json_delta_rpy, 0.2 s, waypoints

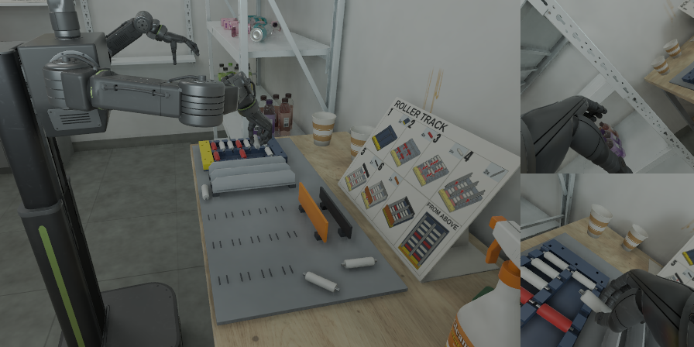R 544 -68 101, -16 16 -97, 98 -8 -17, 13, tips 12 25 105, 20 51 106, 6 51 105, -9 35 47, -18 35 43. L 390 441 280, 31 0 -95, -95 0 -31, 81, tips 13 10 103, 18 -89 104, 3 -90 105, -11 -90 102, -24 -88 86. Base. Camera 252 -1100 541, 25 85 -46, 96 -28 0

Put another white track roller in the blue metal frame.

{"right": {"position": {"x": 0.8, "y": 50.3, "z": -28.7}, "rotation": {"roll": 1.5, "pitch": 1.7, "yaw": 2.7}, "grip": 0.00, "thumb": {"thumb_x": 1.1, "thumb_y": 13.3, "thumb_z": -3.9}, "index": {"index_x": -1.4, "index_y": -6.1, "index_z": -1.8}, "middle": {"middle_x": -1.0, "middle_y": -6.1, "middle_z": -2.2}, "ring": {"ring_x": -0.1, "ring_y": 0.2, "ring_z": -0.3}, "little": {"little_x": 0.6, "little_y": -0.8, "little_z": 0.6}}, "left": {"position": {"x": 0.0, "y": 0.1, "z": -0.1}, "rotation": {"roll": 0.0, "pitch": -0.1, "yaw": 0.0}, "thumb": {"thumb_x": -0.1, "thumb_y": 0.0, "thumb_z": 0.0}}, "base": {"forward": 0.0, "left": -0.1, "turn_left": 0.0}}
